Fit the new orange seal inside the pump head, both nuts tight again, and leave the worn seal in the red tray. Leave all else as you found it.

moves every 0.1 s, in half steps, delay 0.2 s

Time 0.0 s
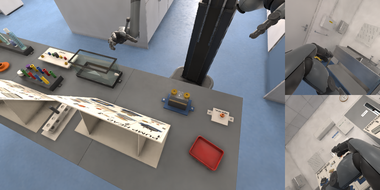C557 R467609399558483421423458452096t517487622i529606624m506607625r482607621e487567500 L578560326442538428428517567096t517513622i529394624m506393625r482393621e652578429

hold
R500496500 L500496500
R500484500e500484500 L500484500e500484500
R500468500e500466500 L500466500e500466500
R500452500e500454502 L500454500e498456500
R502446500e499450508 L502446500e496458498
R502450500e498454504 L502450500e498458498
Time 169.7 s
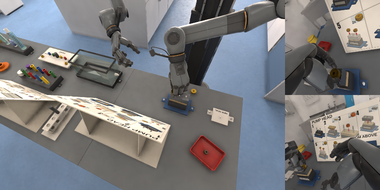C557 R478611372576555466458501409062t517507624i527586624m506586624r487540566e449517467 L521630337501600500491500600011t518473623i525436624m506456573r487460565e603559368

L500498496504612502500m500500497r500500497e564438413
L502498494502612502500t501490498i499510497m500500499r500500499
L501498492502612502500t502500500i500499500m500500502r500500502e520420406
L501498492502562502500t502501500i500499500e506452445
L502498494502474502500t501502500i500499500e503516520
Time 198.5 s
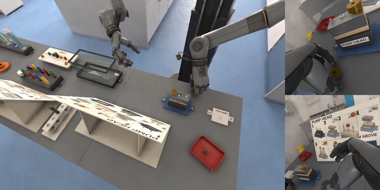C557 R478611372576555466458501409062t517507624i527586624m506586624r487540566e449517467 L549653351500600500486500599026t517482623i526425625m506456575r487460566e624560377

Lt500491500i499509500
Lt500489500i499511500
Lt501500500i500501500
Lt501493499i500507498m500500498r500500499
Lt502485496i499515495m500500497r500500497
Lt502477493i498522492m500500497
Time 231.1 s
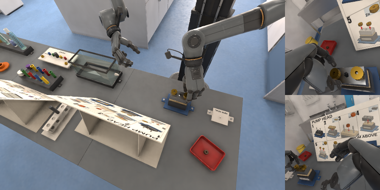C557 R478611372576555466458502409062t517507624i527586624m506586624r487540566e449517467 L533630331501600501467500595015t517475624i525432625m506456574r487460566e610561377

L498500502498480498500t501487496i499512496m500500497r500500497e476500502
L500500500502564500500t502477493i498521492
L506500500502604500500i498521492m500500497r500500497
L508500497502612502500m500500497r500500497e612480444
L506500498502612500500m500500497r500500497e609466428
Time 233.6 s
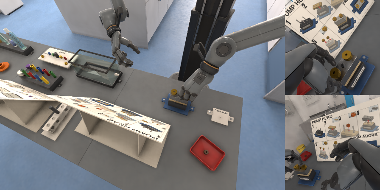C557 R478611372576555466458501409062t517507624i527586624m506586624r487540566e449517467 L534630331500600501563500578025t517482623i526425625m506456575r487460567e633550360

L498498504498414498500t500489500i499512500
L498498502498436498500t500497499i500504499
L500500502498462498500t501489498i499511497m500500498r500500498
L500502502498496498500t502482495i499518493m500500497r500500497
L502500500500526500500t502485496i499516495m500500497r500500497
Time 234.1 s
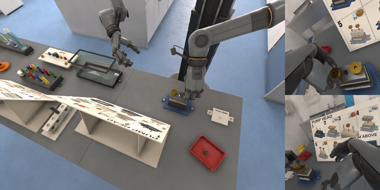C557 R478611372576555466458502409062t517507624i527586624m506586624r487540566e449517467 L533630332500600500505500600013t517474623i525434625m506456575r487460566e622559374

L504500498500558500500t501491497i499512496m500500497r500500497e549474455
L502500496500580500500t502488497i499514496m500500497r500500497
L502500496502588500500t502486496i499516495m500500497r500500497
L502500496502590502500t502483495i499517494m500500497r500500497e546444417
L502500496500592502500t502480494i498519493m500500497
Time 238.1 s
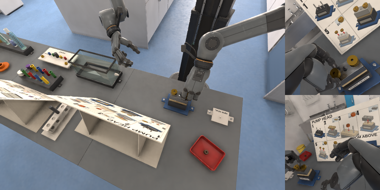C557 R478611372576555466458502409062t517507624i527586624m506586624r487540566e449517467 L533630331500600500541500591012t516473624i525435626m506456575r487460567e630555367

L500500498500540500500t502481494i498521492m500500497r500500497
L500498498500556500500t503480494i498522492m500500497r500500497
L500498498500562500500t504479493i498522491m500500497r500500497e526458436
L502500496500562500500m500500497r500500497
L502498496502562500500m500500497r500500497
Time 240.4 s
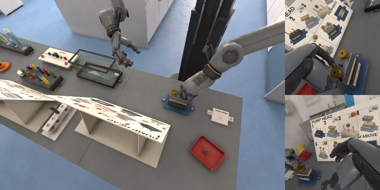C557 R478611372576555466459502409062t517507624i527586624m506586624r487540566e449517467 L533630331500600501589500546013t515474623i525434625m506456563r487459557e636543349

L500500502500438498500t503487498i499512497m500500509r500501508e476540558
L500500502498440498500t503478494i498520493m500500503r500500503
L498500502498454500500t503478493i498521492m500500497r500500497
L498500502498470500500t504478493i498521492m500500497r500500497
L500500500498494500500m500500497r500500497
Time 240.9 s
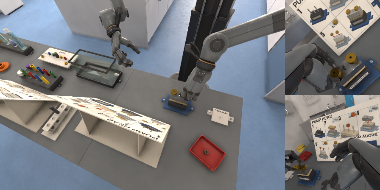C557 R478611372576555466459501409062t517507624i527586624m506586624r487540566e449517467 L534630331500600501550500587009t515471623i525435624m506456571r487460564e631554366

L500500500500516500500m500500497r500500497
L500500498500538500500m500500497
L500500498500554500500t506478493m500500497r500499498e528466446
L500500498500562500500
L500500498502564500500
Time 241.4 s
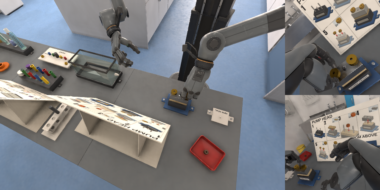C557 R478611372576555466458501409062t517507624i527586624m506586624r487540566e449517467 L533630331500600500556500583008t514471623i525436624m506456566r487460558e633552363

L500500498502564500500m500499499r500499499
L500500498502560500500
L500500498502546502500
L500500496502530502500
L502500498500516500500
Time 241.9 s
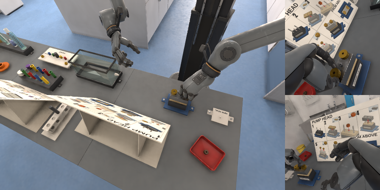C557 R478611372576555466458501409062t517507624i527586624m506586624r487540566e449517467 L533630331500600500591500541009t515471623i525436624m506455563r487458557e635541347

hold
L500500498
hold
Lt504483495i499516495
L500500498500502500500t501494499i499505499
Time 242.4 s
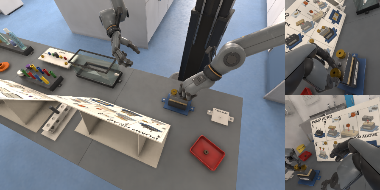C557 R478611372576555466458501409062t517507624i527586624m506586624r487540566e449517467 L533630331500600500595500532009t515471623i525436624m506455563r486458557e635539344

Lt500501500i500499500
L500500500500492500500t500501500
L500500500500476500500t500502500i500499500e506520526
L500500502500458500500t500502500i500498500
L500500504500446500500t500506500i500494500m500500502r500501502
L502500504500438500500t501510500i501492500m500500506r500501505
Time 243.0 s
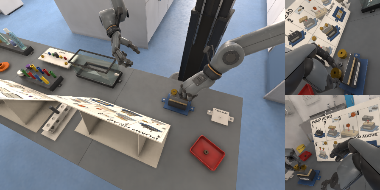C557 R478611372576555466458502409062t517507624i527586624m506586624r487540566e449517467 L533630331500600500589500546014t515474623i525433625m506455563r486458557e636543349

L500500504498436500500t502496500i500503500m500501511r500502510
L500500504498438500500t501493500i499505500e476540562
L500500502498440498500t501493500i500507500
L500500502498454498500t500495500i499505500
L498500502500472500500t501497499i500503499
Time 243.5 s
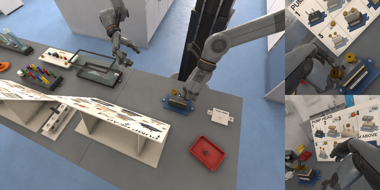C557 R478611372576555466458501409062t517507624i527586624m506586624r487540566e449517467 L534630331500600500550500587013t517474624i525433625m506456574r487460567e631554367

L500502500500494500500t501489497i499510497m500500498r500500498
L500502500500516500500t502482495i499517494m500500497r500500497
L500500500500538500500t502481494i498518493m500500497r500500497
L502500498500554500500t503480494i499519493m500500497r500500497
L502500496500562500500t503479493i498520492m500500497r500500497e530460436
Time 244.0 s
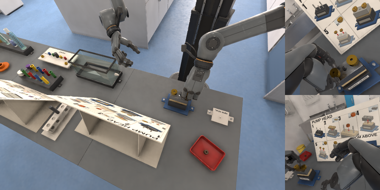C557 R478611372576555466458501409062t517507624i527586624m506586624r487540566e449517467 L533630332500600500547500588009t516471623i525435624m506456572r487460565e630556369

L502500496500564500500m500500497r500500497
L502500494500564500500m500500497r500500497
L500500494502560502500m500500497r500500497
L502500494502546502500
L502500494500532500500m500500497r500499498
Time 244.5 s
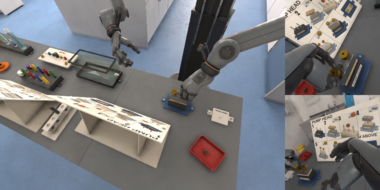C557 R478611372576555466458501409062t517507624i527586624m506586624r487540566e449517467 L533631332500600499587500550009t517471623i525436624m506456568r487460560e636546354

hold
L502500494500506500500
Lm500499499r500499499
hold
Lt500484495i499515495
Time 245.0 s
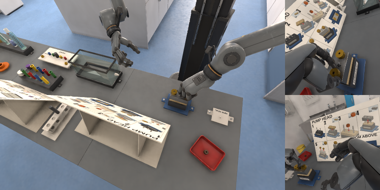C557 R478611372576555466458501409062t517507624i527586624m506586624r487540566e449517467 L533631332500600500595500532009t518471623i525436624m506456564r487459558e635540345

L500500494500502500500t500495499i500505499
Lt500501500i500499500m500501501r500501501
L502500496500492500500t500501500i500499500
L502500498500478500500t499501500i500498500
L500500500500460500500t499501500i500498500e505534546
L500500502500446500500t499506500i500495500m500500501r500500501
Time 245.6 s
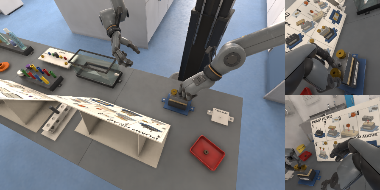C557 R478611372576555466458501409062t517507624i527586624m506586624r487540566e449517467 L533631331500600500594500534012t519474624i525434624m506456564r487459558e635540346

L500500504498438498500t499510500i501492500m500500505r500501505
L500500504498436498500t499497500i500502500m500500510r500501509
L500500504498438500500i499506500e474540564
L500500502498440500500i499510500
L500500500498454500500t500495500i500504500
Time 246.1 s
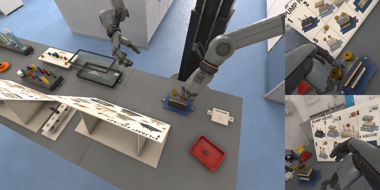C557 R478611372576555466458501409062t517507624i527586624m506586624r487540566e449517467 L534630331500600500563500577018t517478624i526430625m506457572r487460565e633553365

L500500502500472498500t500499500i500499500
L500500502500494498500t501491498i500507498m500500499r500500499
L500500500500516500500t502485495i499515495m500500497r500500497
L500500498500538500500t501491497i499510497
L500500498500554500500t501491498i499511497m500500497r500500497e530468446
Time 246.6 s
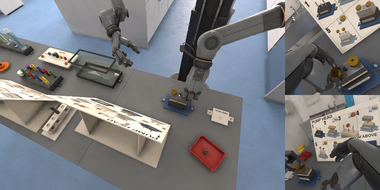C557 R478611372576555466458501409062t517507624i527586624m506586624r487540566e449517467 L534630331500600500541500591010t517472623i525434625m506456574r487460566e630556370

L500500498500562502500t501488497i499513496m500500497r500500497
L502500496500564502500t500486496i499514495m500500497r500500497
L502500496502564500500t500483495i499515495m500500497r500500497
L502500494502560500500t499481494i499517494m500500497r500500497
L502500494500546500500t499479493i498520492m500500497
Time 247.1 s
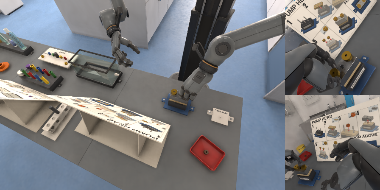C557 R478611372576555466458501409062t517507624i527586624m506586624r487540566e449517467 L533630332500600499577501564010t519472623i525436624m506456569r487460562e635549358

L503500490500530500500m500500497r500499498
L503500490500516500500i499518493
Lm500499498r500499499
L503500490
Lt498480493r500499499
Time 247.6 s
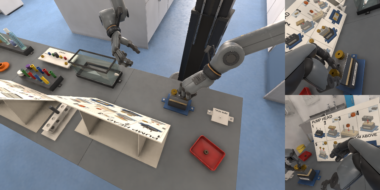C557 R478611373576555466458501409062t517507624i527586624m506586624r487540566e449517467 L533631332500600500595500532008t519471623i525437624m506456565r487459558e635540346

Lt498485495i499514495
Lt500495499i500505499
Lt500501500i500499500r500501501
Lt500501500i500499500
Lt499501500i500499500
Lt500502500i500499500
Lt499506500i500495500m500501502r500500501
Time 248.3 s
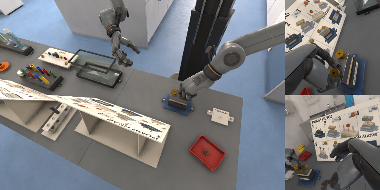C557 R478611372576555466458501409062t517507624i527586624m506586624r487540566e449517467 L533631331500600500595500532012t520473623i525434625m506455564r487459558e635540346

Lt498510500i501491500m500501506r500501505
Lt498507500i501491500m500501507r500501506
Li500496500m500500507r500500506
Lm500500505
Lr500500502
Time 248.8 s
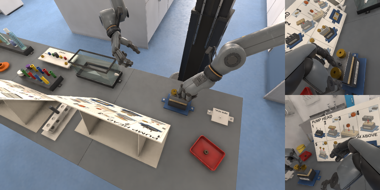C557 R478611372576555466459501409062t517507624i527586624m506586624r487540566e449517467 L534631331500600500595500532025t518482623i526425625m506456569r487460562e635540346

L498498500m500500502
L498492500r500500501
L500484502
L504472502502498500500e509480485
L508462499504496502500
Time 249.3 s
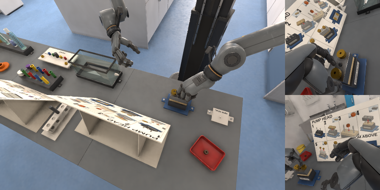C557 R478611372576555466458501409062t517507624i527586624m506586624r487540566e449517467 L533630331500600500595500532026t517483623i526425625m506457575r487460566e635540345

L514464497510488503500
L524474496514478505500
L532482496519472507500
L534488498520470507500
L534492498520468507500
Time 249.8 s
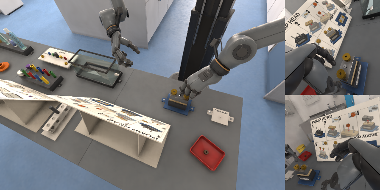C557 R478611372576555466458502409062t517507624i527586624m506586624r487540566e449517467 L536622331497600506591500541026t517483623i526425625m506456575r487460566e641535344

L536492496520468507500
L536492496521468509500
L536494496521468509500
L536494498520470507500
L534492500520470507500
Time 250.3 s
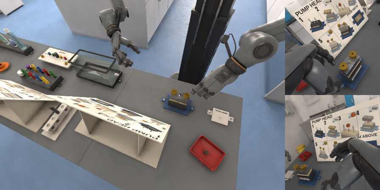C557 R478611372576555466459501409062t517507624i527586624m506586624r487540566e449517467 L545619330486596523576495565026t517483623i526425625m506456575r487460566e650532351

L534492498520468507500
L536492498520468507500
L536494498521470509500
L536494500521470509500
L536494500520468507500
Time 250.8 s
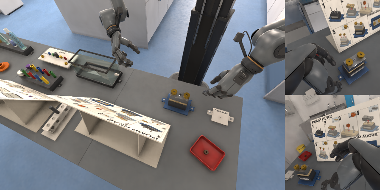C557 R478611372576555466458501409062t517507624i527586624m506586624r487540566e449517467 L554617330471589535555485582026t517483623i526425625m506456575r487460566e658530358

L536494500520468507500e524484522
L536494500520468507500e521482521
L536492500520470507500e522484525
L534492500521470509500e520486529
L534494500521468509500
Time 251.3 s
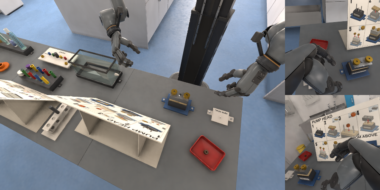C557 R478611372576555466458501409062t517507624i527586624m506586624r487540566e449517467 L564615330454579541530471591026t517483623i526425625m506456575r487460566e665525365

L536494500520468507500
L536494502520470507500
L534494502520470507500
L532494500520470507500
L526494500516476505500
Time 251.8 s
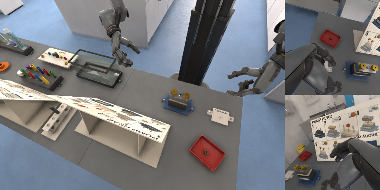C557 R478611372576555466458501409062t517507624i527586624m506586624r487540566e449517467 L573612330435565539505453588026t517483623i526425625m506456575r487460566e671521374

L518496501510484503500
hold
hold
L500500500500500500500
hold
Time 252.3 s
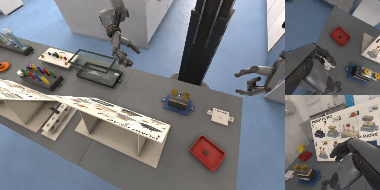C557 R478611372576555466458501409062t517507624i527586624m506586624r487540566e449517467 L578611330427559534493444582026t517483623i526425625m506456575r487460566e673519377

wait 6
L500500502
hold
hold
hold
hold
hold
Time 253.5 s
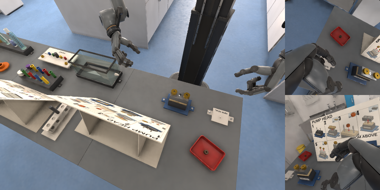C557 R478611372576555466458501409062t517507624i527586624m506586624r487540566e449517467 L578611330427559534493444582026t517483623i526425625m506456575r487460566e673519377

hold
hold
hold
hold
hold
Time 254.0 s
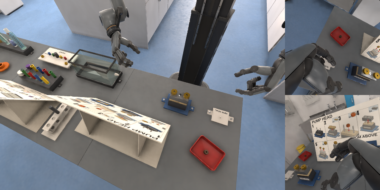C557 R478611372576555466458501409062t517507624i527586624m506586624r487540566e449517467 L578611330427559534493444582026t517483623i526425625m506456575r487460566e673519377

done
